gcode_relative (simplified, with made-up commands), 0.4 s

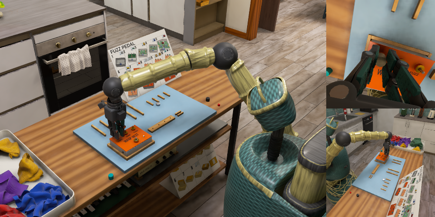R 637 294 93, 0 0 -100, 4 -100 0, 18. Base. Camera -418 999 1080, 60 -56 -57, -68 -73 0

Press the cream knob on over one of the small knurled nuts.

G91 G1 X0.0 Y0.0 Z2.5 A0.0 B0.0 C0.0 S27.9
